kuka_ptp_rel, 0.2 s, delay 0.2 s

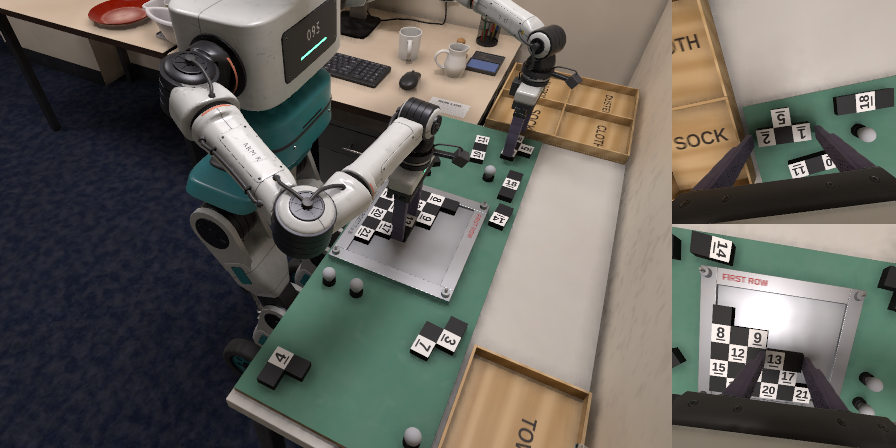R joints 73 26 -83 109 -105 94 82, 391 -65 56, 0 0 -100, -1 -100 0, 66. L joints 85 51 -95 77 -91 80 23, 532 353 47, 0 0 -100, -6 -100 0, 112. Torso joints 354. Base. Camera 586 -760 788, -32 62 -72, 89 45 -1

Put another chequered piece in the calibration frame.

R: PTP_REL {A1 -0.24, A2 -0.26, A3 -0.24, A4 -0.18, A5 -0.12, A6 -0.07, A7 0.14}
R: GRIP(61.6)
